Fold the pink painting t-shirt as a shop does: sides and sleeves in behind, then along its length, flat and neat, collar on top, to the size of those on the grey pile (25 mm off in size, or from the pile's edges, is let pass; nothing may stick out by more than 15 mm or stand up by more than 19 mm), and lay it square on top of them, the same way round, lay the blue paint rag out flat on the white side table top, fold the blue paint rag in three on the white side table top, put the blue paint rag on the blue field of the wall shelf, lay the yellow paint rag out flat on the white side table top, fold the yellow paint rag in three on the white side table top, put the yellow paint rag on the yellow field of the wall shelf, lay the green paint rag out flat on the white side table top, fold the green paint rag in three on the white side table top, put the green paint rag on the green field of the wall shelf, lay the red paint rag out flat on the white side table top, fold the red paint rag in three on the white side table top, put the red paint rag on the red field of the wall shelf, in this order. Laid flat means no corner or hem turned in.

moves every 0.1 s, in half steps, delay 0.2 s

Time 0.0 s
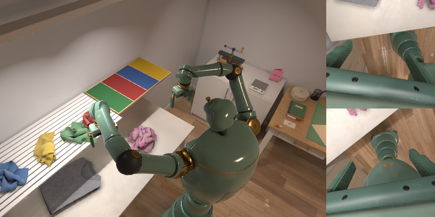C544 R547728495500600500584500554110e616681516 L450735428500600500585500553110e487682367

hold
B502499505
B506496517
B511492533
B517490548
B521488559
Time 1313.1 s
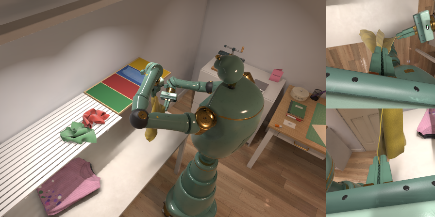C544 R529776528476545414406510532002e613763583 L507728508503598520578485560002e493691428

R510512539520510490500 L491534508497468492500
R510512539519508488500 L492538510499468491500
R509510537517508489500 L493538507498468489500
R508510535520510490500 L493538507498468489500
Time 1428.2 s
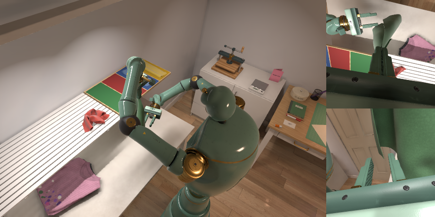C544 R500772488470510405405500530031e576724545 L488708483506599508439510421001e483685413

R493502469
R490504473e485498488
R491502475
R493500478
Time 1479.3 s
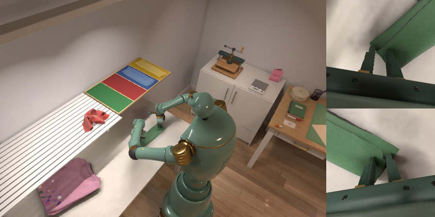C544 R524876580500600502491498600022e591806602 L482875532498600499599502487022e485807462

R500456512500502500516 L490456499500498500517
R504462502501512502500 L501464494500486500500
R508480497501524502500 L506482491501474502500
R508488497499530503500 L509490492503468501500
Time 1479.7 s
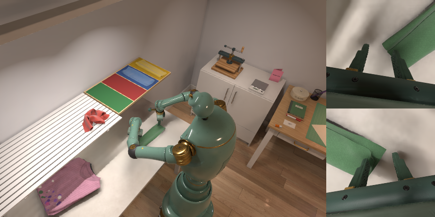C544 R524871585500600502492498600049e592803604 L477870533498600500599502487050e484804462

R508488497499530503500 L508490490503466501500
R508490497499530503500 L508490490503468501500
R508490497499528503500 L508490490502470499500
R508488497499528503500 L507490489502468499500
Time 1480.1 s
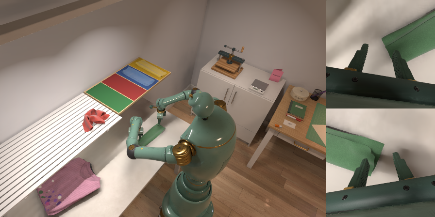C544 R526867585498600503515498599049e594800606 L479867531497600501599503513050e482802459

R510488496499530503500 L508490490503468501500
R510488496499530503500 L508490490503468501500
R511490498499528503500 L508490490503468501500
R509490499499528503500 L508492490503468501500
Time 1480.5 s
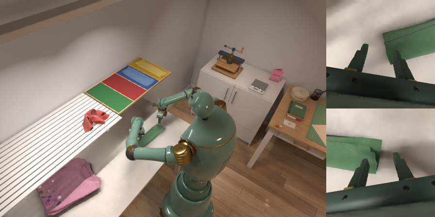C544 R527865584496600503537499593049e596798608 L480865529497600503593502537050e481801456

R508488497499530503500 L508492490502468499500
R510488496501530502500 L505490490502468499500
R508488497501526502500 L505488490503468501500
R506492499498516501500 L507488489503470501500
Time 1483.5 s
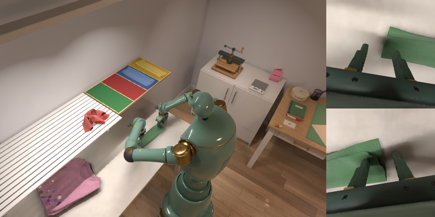C544 R529876580495600504565500576049e596805605 L483861525495600504566500575050e479798451

R510504486
R509500485
R506500487
R505500492
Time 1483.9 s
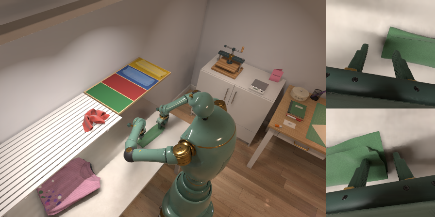C544 R530877578495600504565500576049e597805605 L483861525495600504566500575050e479798451

hold
L500498500
hold
R500498500
R500492500500494500500
R497486499502486499503
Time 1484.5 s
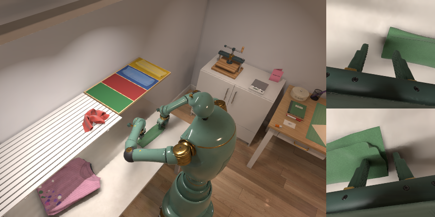C544 R531877577495600504565500576049e597806605 L483861525495600504566500575050e479798451

R496484498501478497500
R493484493500470496493
R492488491501466497500
R490492487501466497494
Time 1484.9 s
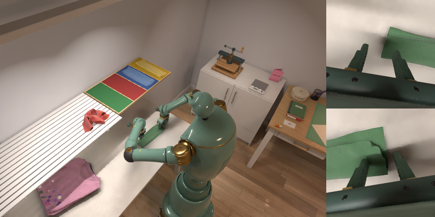C544 R530875576495600504557499582052e596804605 L483861525495600504566500575050e479798451

R489496486501466497500
R489496486501466497500
R489496486500466496500
R489496486500468496497
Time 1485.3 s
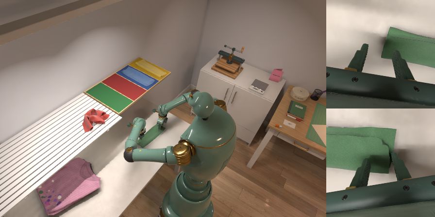C544 R528873574497600503534498594044e593804604 L483861525495600504566500575050e479798451

R490496487501468497500
R489498486501466497500
R490506487501470497500
R494514490502476499500
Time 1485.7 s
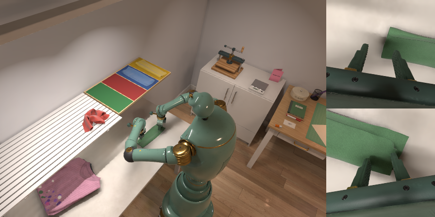C544 R526873571499600503509497600041e589804602 L483861525495600504566500575050e479798451

R497522495500486500500
R498524497500496500493
R498514497
R499504494500500500490
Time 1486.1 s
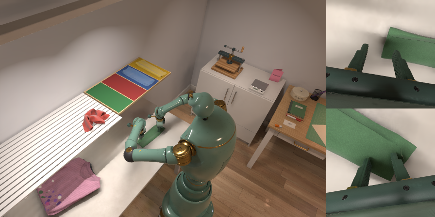C544 R524876570500600503491497600041e587806600 L483861525495600504566500575050e479798451

R502500492
R503500493500500500495
R503498493
R502498492500502500494
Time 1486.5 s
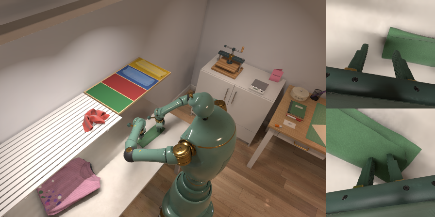C544 R524878568500600503490497599026e586807599 L483861525495600504566500575050e479798451

R500500493
R501500494500500500495
R503500493
R501500494
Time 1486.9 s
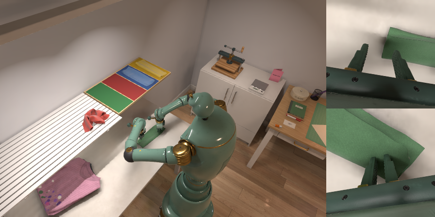C544 R524878567500600503491497600010e586807598 L483861525495600504566500575050e479798451

hold
R501500497
hold
R502500499500500500504
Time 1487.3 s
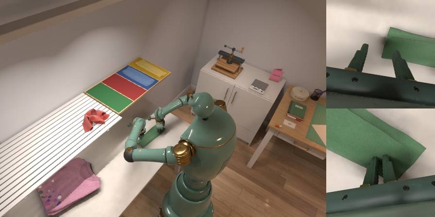C544 R524878566500600503491497600010e585807598 L483861525495600504566500575050e479798451

R502498499
R503488501498500501500
R504480502497498502516
R501482509
R498490515498500501512
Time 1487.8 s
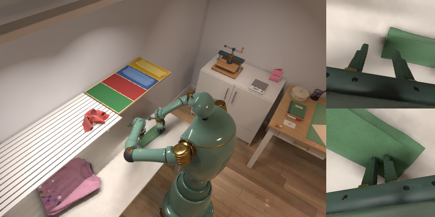C544 R524877566500600502491498600014e586807599 L483861525495600504566500575050e479798451

R499500517
R501508513
R500516507
R501520502
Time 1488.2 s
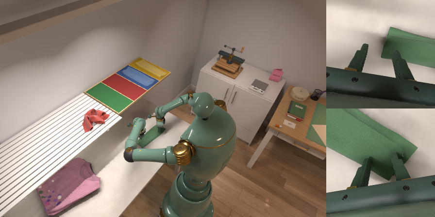C544 R524875569499600501490499600042e588806600 L483861525495600504566500575050e479798451

R502516499
hold
R502504499
hold
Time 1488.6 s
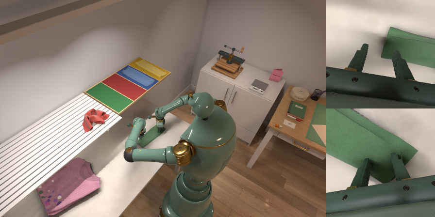C544 R524878570499600501490499600042e588807600 L483861525495600505566500575050e479798451

R502504499501500497492
R501504497
R499506494501500497495
R500506493
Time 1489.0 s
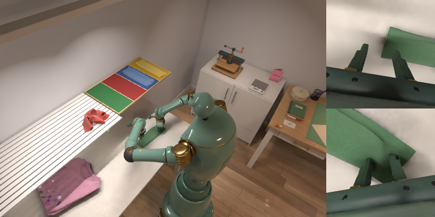C544 R524878570500600501490499600034e587807599 L483861525495600504566500575050e479798451

R502506492500500500495
R504506491
R504506491500500500495
hold
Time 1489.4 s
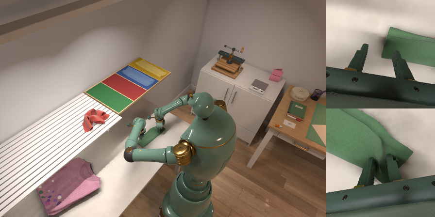C544 R524878568500600501490499600024e586807599 L483861525495600504566500575050e479798451

R503506493500500500495
R504508491
R504508491
hold
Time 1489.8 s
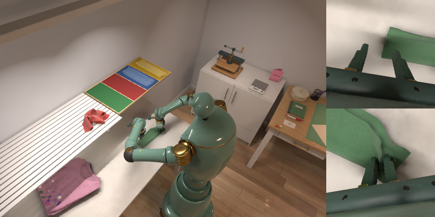C544 R524878567500600502490498600014e586807599 L483861525495600504566500575050e479798451

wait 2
R503506498499500498507
R503504501497500499513
R502504503
R501504506500500500506
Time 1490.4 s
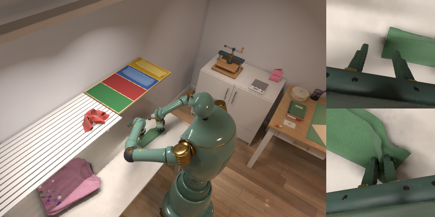C544 R524878567500600501490499600026e586808599 L483861525495600504566500575050e479798451

R501504506
R500504507500500500506
R501502509
R501502509500500500505
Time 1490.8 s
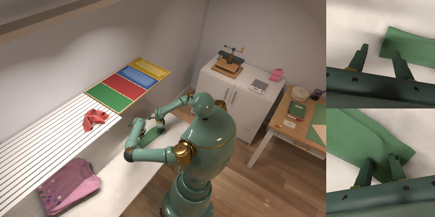C544 R524878568500600501490499600039e587807599 L483861525495600505566500575050e479798451

R501502506
R501500506
R500492504
R501480502
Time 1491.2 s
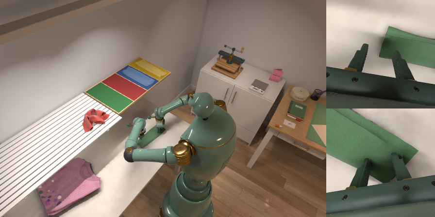C544 R524878569500600500490500600044e587807599 L483861525495600504566500575050e479798451

R500452500
R499434498
R499454498
hold
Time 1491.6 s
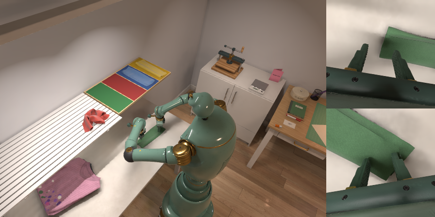C544 R524871570500600501490499600044e587802602 L483861525495600504566500575050e479798451

R500498500
hold
hold
hold
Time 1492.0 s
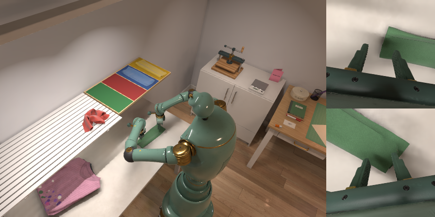C544 R523867570500600500490500600044e587801602 L483861525495600504566500575050e479798451

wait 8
R503500501500504500500 L503502501
R505502504500512500500 L503506501500500500503
R506506506498520501500 L504510502
R507508507498528501505 L505512504502500499496
R510506508498530501500 L506512506503500498500
R510506508497530502500 L506510506
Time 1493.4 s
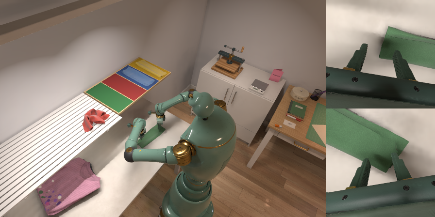C544 R524868570500600500502500600044e588801603 L484863526495600504566500575050e479799452

R510508508497530502497 L507510503502500499500
R508508509498530501500 L507512503502500499500
R508506509497530499500 L505514504503500498500
R508506509496530500500 L505514504503502498503
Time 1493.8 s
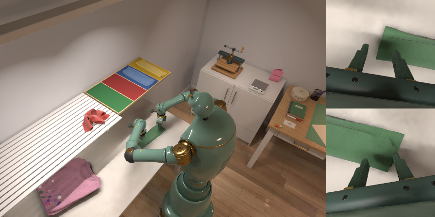C544 R526870572498600498522502598046e591802604 L485865527496600506566498575049e480801452

R508506509497530502500 L506514506
R510506508498530501500 L508512505502500499496
R509508506498528501500 L507512503502500499500
R508510505498528501500 L505514504503500498500
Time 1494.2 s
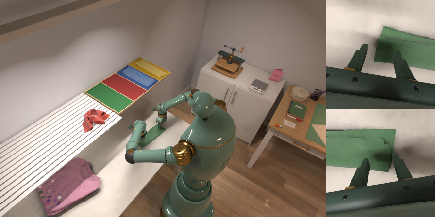C544 R528871574497600496546505588046e594802605 L486869528498600508566496575052e481803452

R507518507498526501500 L505522504
R505526508498520501500 L504530502
R503530505498512501500 L501532502
R501526502 L500528500500500500503
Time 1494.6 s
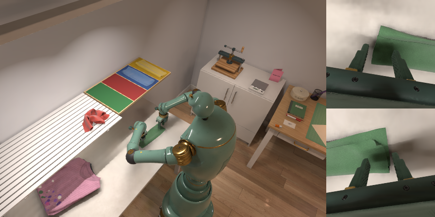C544 R529874576496600496562506578046e596803606 L487872529499600509566494575048e482805453

R502516499 L502516499
L502504499503500501496
hold
L502504499500500500500
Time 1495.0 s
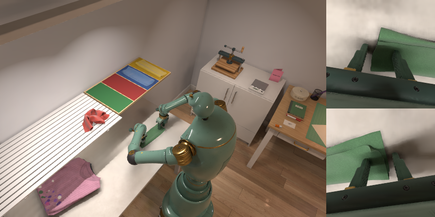C544 R529878576495600495566507575046e597806605 L487877529499600509566494575051e483808453

hold
hold
hold
R498506497498498501495 L502504503501500497494
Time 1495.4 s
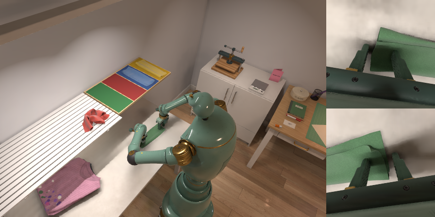C544 R529878576495600496566506575046e597806605 L487878529498600510567494574047e483808453

R496506493497498502488 L504504507500502496487
R494504490 L505502508
R496504490498500501492 L507502507500500500492
R495504489 L506502506
R496504493500500500493 L505502504500500500494
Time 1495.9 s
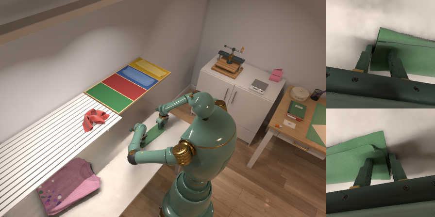C544 R529878576495600495566507575034e597806605 L488878530500600509567493574034e484809454

R496504493 L506502506
R495504492500500500492 L504502507500500500493
R495504492 L504502507
R496506493500498500492 L503502505500500500492
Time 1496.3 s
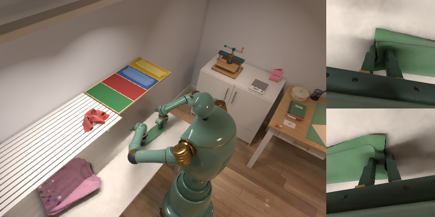C544 R528878574495600494566508575022e596806604 L489877531500600509567493574021e484809455

R496506493 L506502506500500500492
R494504494501500497495 L505506504500500500495
L502502503
R500502500 L500500500
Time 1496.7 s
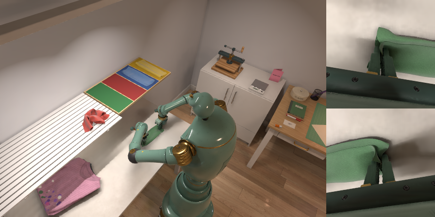C544 R527878572494600494565508575003e594806603 L490877532500600510567493574003e484809457

R503488501500500500500 L500486500
R500474500 L500472500
R500478500 L499476498
hold
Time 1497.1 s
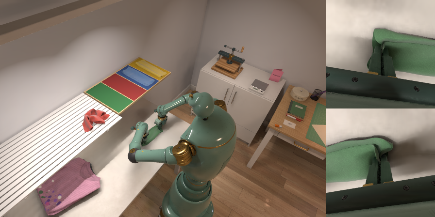C544 R526877572495600494566508575003e594806603 L491876533500600510567493574003e484808457

hold
hold
L502500499
hold
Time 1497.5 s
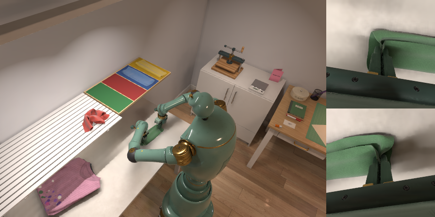C544 R526875572495600494566508575003e593804604 L490873533500600510567493574003e483807457

L502500499
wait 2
R502492499 L502492499
R502476499e504484495 L502478499e508488497
R500462500e506466491 L500462500e512470497
R502456499501500502500e505456490 L502456499e513460499
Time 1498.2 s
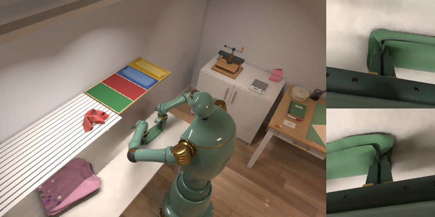C544 R526873572495600494566508575003e593804604 L491872533500600510567493574003e483807457

R502462499e505460490 L502462499e513462499
R500474500e502472492 L500474500e512472500
R502492499499500498500
hold
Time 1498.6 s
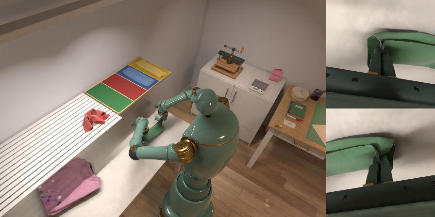C544 R526864572494600495566508575003e595795602 L491863533500600510567493574003e487798456

L500500500
hold
R500498500
hold
